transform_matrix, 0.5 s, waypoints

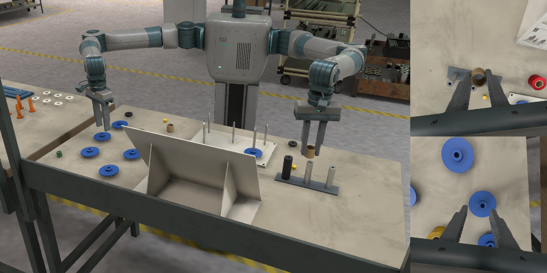R 545 -486 65, -1 1 -100, -53 -85 0, 48. L 759 328 180, 0 0 -100, 15 -99 0, 31. Base. Camera 1822 189 787, -86 -16 -48, -20 98 2
right matrix: 0.849 -0.528 -0.005 0.545 -0.528 -0.849 0.008 -0.486 -0.009 -0.004 -1.000 0.065; gripper: 0.048
left matrix: 0.989 0.148 0.000 0.759 0.148 -0.989 0.004 0.328 0.001 -0.004 -1.000 0.180; gripper: 0.031
base: 0.000 0.000 0.000

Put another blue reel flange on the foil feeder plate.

right matrix: 0.841 -0.541 -0.002 0.546 -0.541 -0.841 -0.003 -0.500 0.000 0.004 -1.000 0.055
left matrix: 0.989 0.148 0.000 0.759 0.148 -0.989 0.003 0.329 0.000 -0.003 -1.000 0.180; gripper: 0.024
